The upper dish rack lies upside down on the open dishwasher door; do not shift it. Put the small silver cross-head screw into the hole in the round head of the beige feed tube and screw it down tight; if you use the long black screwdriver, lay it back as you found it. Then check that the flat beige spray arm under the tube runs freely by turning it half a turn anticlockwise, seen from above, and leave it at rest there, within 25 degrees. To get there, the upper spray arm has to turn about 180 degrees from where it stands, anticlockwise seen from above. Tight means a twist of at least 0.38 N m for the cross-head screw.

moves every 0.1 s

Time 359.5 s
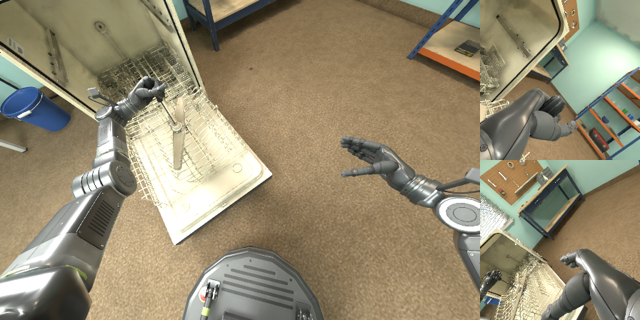C565 R561605297407524527531515594096t515488623i521606624m504606625r487607622l472604602e607598182 L421596369600504507507509401000t534469625i520467579m505467580r491469582l480467583e408584274

L499494506500483500500
L499494507500478500500
L497492510500473500500
L496492512500469499500
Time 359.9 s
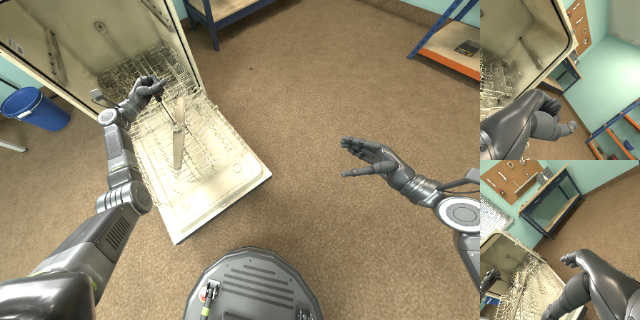C565 R561605297407524527531515594096t515488623i521606624m504606625r487607622l472604602e607598182 L420594374593505535535508407000t534469625i520467579m505467580r491469582l480467583e415599263

L494493511500467499500
L493495510501469499500
L495497506501480500500
hold
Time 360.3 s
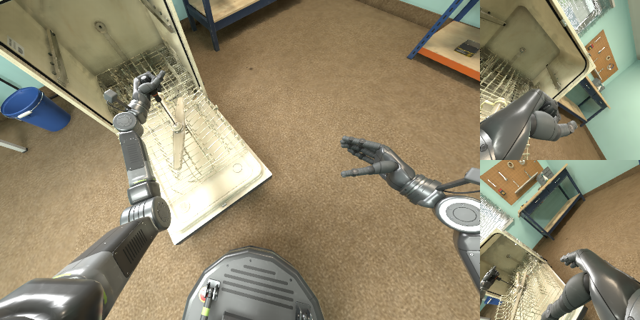C565 R561605297407524527531515594096t515488623i521606624m504606625r487607622l472604602e607598183 L416592379573504569568509427000t534469625i520467579m505467580r491469582l480467583e424607256

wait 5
L500498500
hold
hold
hold
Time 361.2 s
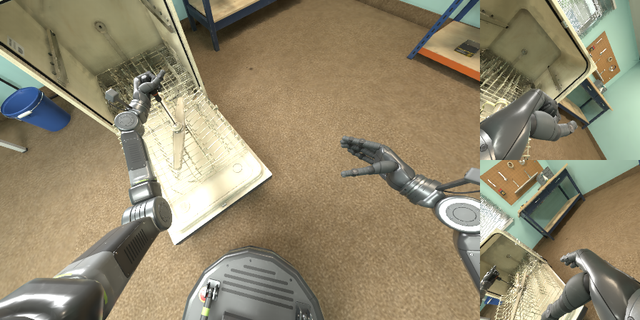C565 R561605297407524527531515594096t515488623i521606624m504606625r487607622l472604602e607598183 L416592379572504569569509428000t534469625i520467579m505467580r491469582l480467583e425607257

Lt481494499i500500494m500501492r501503489l502504491
hold
Lt485495499i500500494m500500493r500502490l503504491
Li500499495m500498495r499499494l503502491
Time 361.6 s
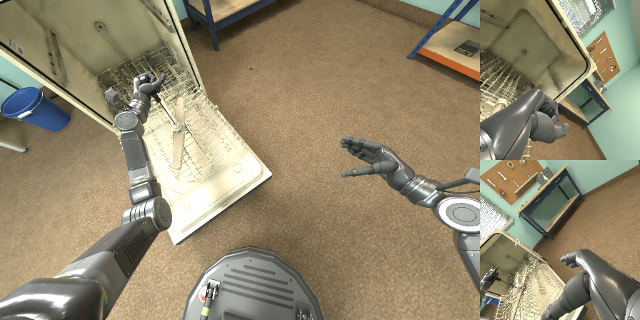C565 R561605297407524527531515594096t515488623i521606624m504606625r487607622l472604602e607598182 L416592379572504569569509428000t517465624i520466575m505467574r492472571l481471573e425607257

Li500499495r499498495l503502491
Lt498497499i500499495m500498495r499498496l503501491
Lt501495498i500498496m501498495r499497497l504500491
Lt503496499m501498495
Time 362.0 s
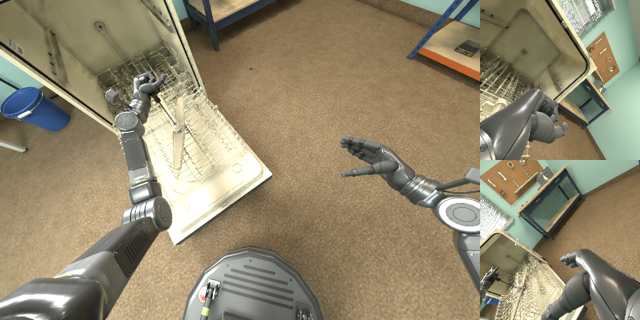C565 R561605297407524527531515594096t515488623i521606624m504606625r487607622l472604602e607598182 L416592379572503569569509428000t516462623i520464569m506465569r491471566l482472565e425607257

Li500498497m501498495l503498494
Lt505500500i501497497m500498495
Lt503500500
hold
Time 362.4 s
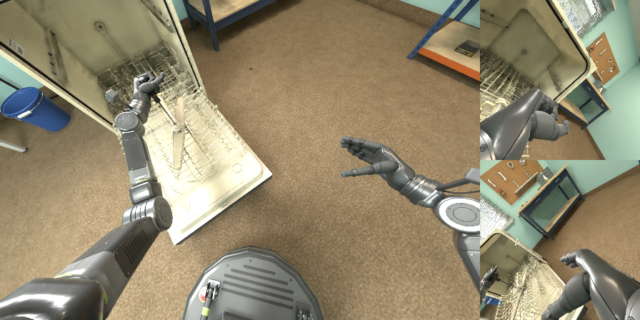C565 R561605297407524527531515594096t515488623i521606624m504606625r487607622l472604602e607598182 L416592379572503569569509428000t521461623i520462568m506465567r491469566l482472564e425607257

hold
hold
hold
L498499499
hold
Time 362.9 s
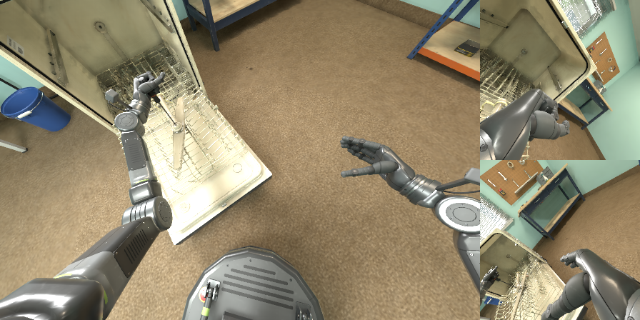C565 R561605297407524527531515594096t515488623i521606624m504606625r487607622l472604602e607598182 L416592379572503569569508428000t521462623i520462568m506465567r491469566l482472564e425607257

hold
hold
Lt506482494i500497496m499496499
Lt506480493i499498496m499495500
Lt504484495i499498496m499495501
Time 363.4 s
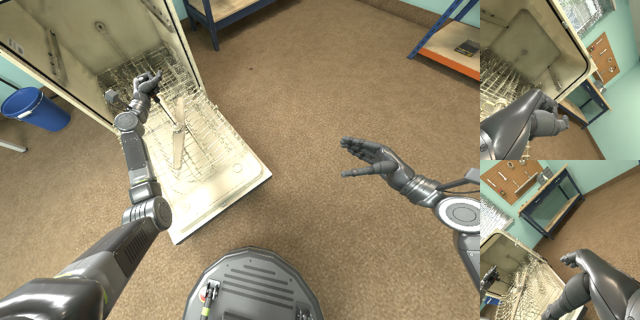C565 R561605297407524527531515594096t515488623i521606624m504606625r487607622l472604602e607598182 L416592379572503569569508428000t525451620i520461567m505463568r491469566l482471564e425607257

Lt500493498i499498495m499495500
Lt499495499m499497498l503498496
Lt498496499i499499494m500498495
Li500499493m501500492
hold
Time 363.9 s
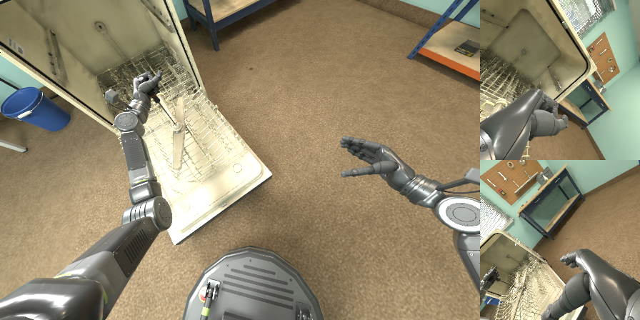C565 R561605297407524527531515594096t515488623i521606624m504606625r487607622l472604602e607598183 L416592379572503569569508428000t523451621i520461567m505462568r491469566l482471563e425607257

Li501498497m501498495
Lm501498494
Li501498496m501499494
Lm501499492
Li501499494
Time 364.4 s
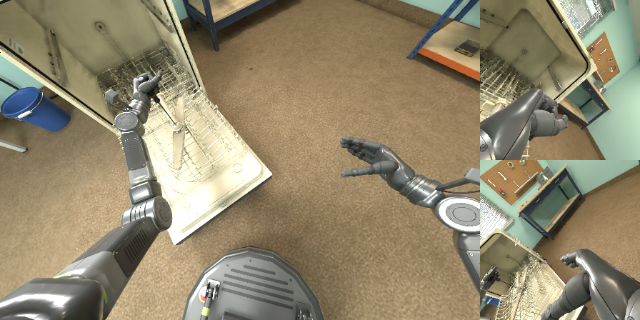C565 R561605297407524527531515594096t515488623i521606624m504606625r487607622l472604602e607598182 L416592379572503569569508428000t523451621i521461567m506462568r491469566l482471563e425607257

L500500499m500500491
L500503498500501501500
L500506498500503501500
L500509498499504501500
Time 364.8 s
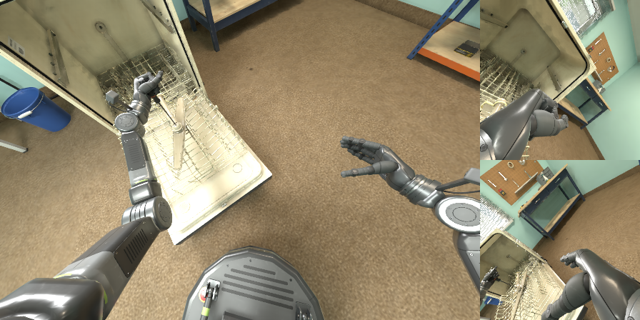C565 R561605297407524527531515594096t515488623i521606624m504606625r487607622l472604602e606598183 L416592379573502568568509427000t523451621i521461567m506463567r491469565l482471563e424607257

L500512498499504500500
L500514498499504500500i499497497m499496498
L500515498500503500500i498497496
Li497497496m499496498
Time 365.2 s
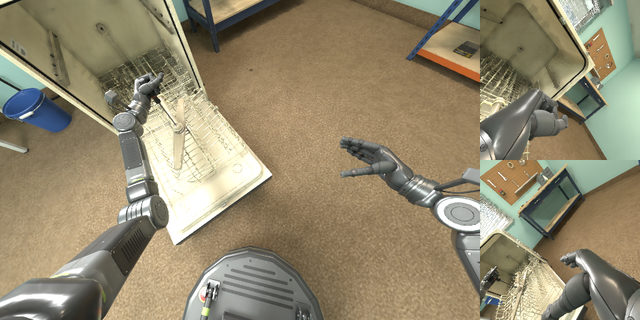C565 R561606298407523527531515594096t515488623i521606624m504606625r487607622l472604602e606599184 L416593380576504565565509424000t523451621i520461567m505462568r492469566l482471564e422606259

hold
L500515498i498498495m499498495
Li499499494m499499493
L501515497501503498500
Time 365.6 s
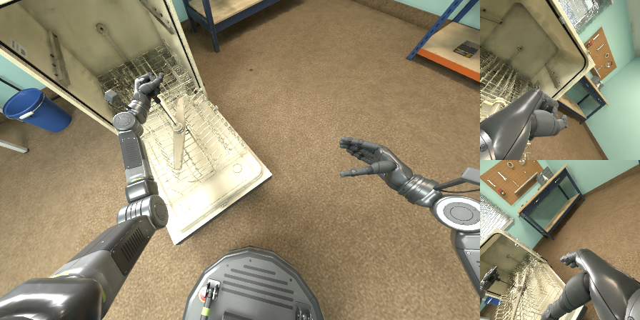C565 R561606298407523527531515594096t515488623i521606624m504606625r487607622l472604602e606599184 L416593380576505565565509424000t522451621i519460567m505462568r492469566l483471564e422606259

L503515495501509498500
L505515492501516498500
L505515490501520498500i502498496m500498495
L504515490501520498500i503499496m501498495
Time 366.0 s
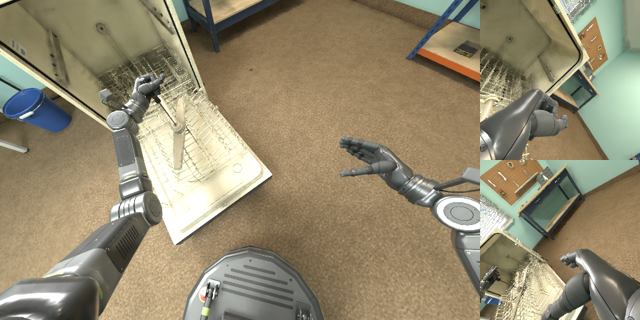C565 R561606298407524527531515594096t515488623i521606624m504606625r487607622l472604602e606599184 L418593378585505552551508415000t523451621i520460567m505462568r492469566l483471564e417603261

L502515492501514498500i503499495m501498494
Li502499494m500499493
Li501500493m499499492
Li499500493m498500492
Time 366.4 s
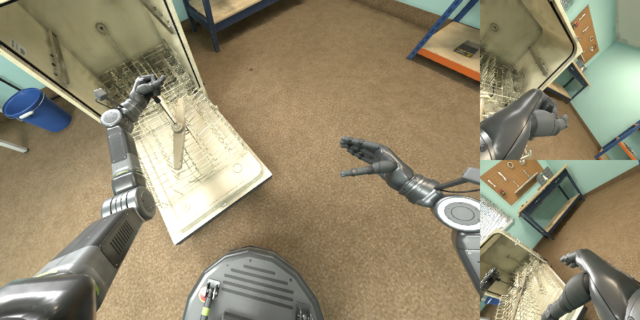C565 R561605298407523527531515594096t515488623i521606624m504606625r487607622l472604602e606599184 L419593376591506542541509409000t524451621i522461567m506463568r492469566l483471564e415601263

hold
L501515496501507497500
L502516492500516498500
L502516490500518498500
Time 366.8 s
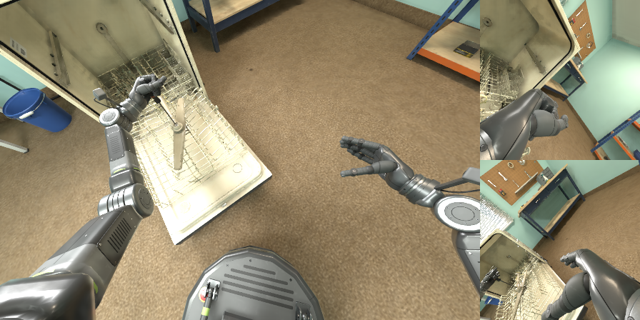C565 R561605298407523527531515594096t515488623i521606624m504606625r487607622l472604602e606599184 L419594375594506534533509406000t523451621i521461567m505464567r492469566l483471564e413598266

hold
hold
L500515497501502497500
hold
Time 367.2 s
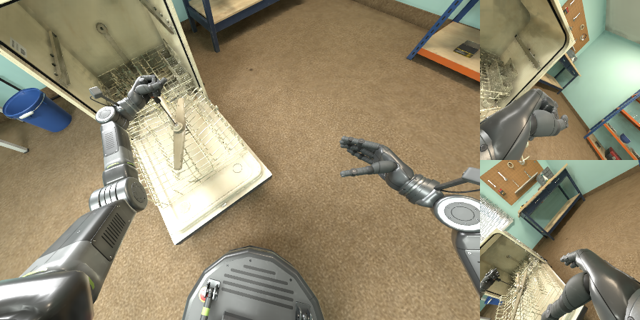C565 R561605298407523527531515594096t515488623i521606624m504606625r487607622l472604602e606599184 L420594373596506526525509404000t523451621i521461567m505464567r492469566l483471564e411595268

hold
L501516494500509498500
L501517492499517498500
L500516491500517497500
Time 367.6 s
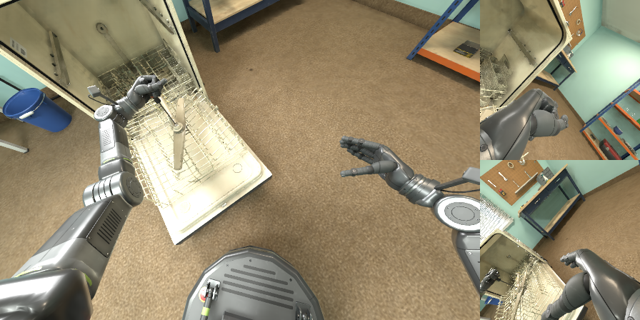C565 R561605298407523527531515594096t515488623i521606624m504606625r487607622l472604602e606599184 L420594372599506516515509402000t523451621i521461567m505464567r492469566l483471564e409589272

L500516492500510497500
hold
hold
hold
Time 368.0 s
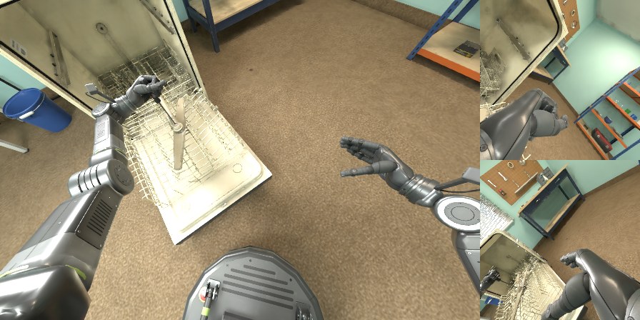C565 R561605298407523527531515594096t515488623i521606624m504606625r487607622l472604602e606599184 L420594371599506508508509401000t523451621i521461567m505464567r492469566l483471564e407583276

L500510496
L500505496
L500502496
L501500496
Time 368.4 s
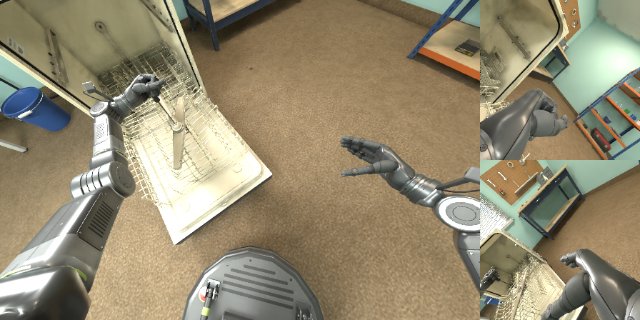C565 R561605297407524527531515594096t515488623i521606624m504606625r487607622l472604602e607598183 L420593370600505508508507401000t523451621i521461567m505464567r492469566l483471564e407584274

hold
L500500497
Li499497497m501496499
Lm501495500
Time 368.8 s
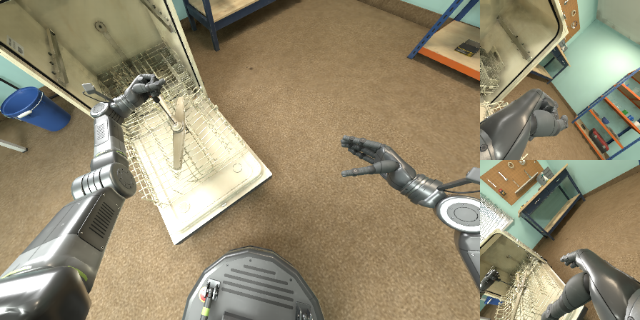C565 R561604297407524527531515594096t515488623i521606624m504606625r487607622l472604602e607598183 L420592369600504508507508401000t523451621i520461567m505463568r491469566l482471563e408585273

Li499497497m501495500
Lt509525506i500503503m500500507r500499509l501497509
Lt513538506m500500508r500498510
Lt514541503i501503502r500498509l501497509
